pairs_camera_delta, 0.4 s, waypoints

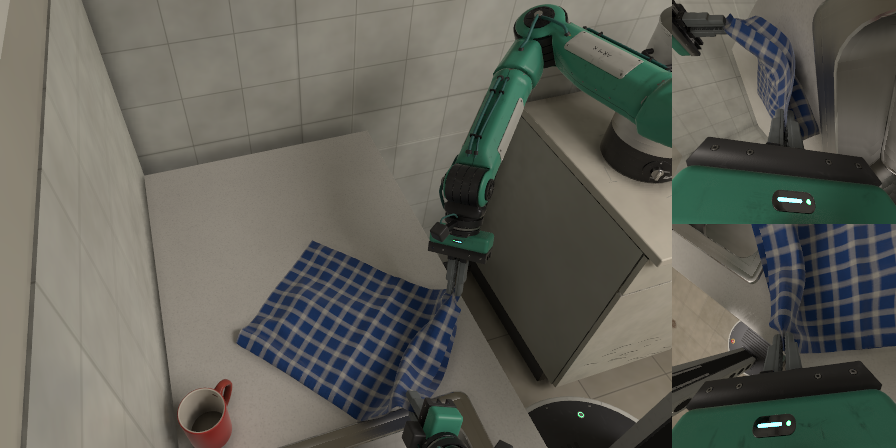R 232 125 1051, -4 94 35, -87 -20 45, 5. L 130 299 911, -21 -29 93, -22 94 25, 3. Camera 973, 1 -66 -75

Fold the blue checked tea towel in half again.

R: position x=-14 y=+43 z=+25 rotation rx=-4.4 ry=+6.0 rz=-5.7 grip=+2 | L: position x=-14 y=+3 z=-3 grip=+2
